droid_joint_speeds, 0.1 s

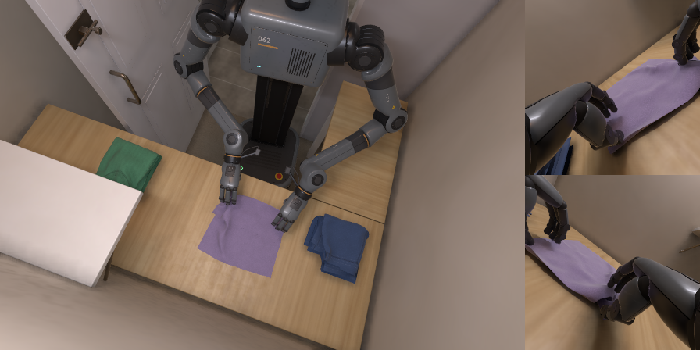R joints -5 31 -50 107 -45 -46 81, 478 -78 830, 41 8 -91, 91 2 41, 36, tips 17 21 124, 26 73 125, 6 73 125, -15 73 121. L joints 7 45 -51 106 -14 -33 67, 524 112 827, 27 -18 -95, -91 26 -31, 36, tips 17 -21 123, 26 -73 124, 6 -73 124, -15 -73 121. Torso joints 715. Base. Camera 749 6 1887, -34 1 -94, -21 97 8

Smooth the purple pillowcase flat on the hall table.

[0.03, -0.03, 0.00, -0.06, 0.00, 0.01, 0.01, 0.62, 0.000, 0.000, 0.000, 0.000, 0.000, 0.000, 0.000, 0.000, 0.000, 0.000, 0.000, 0.000, -0.01, -0.02, 0.00, -0.04, -0.02, 0.02, 0.00, 0.62, 0.000, 0.000, 0.000, 0.000, 0.000, 0.000, 0.000, 0.000, 0.000, 0.000, 0.000, 0.000, 0.000, 0.000, 0.000, 0.00]
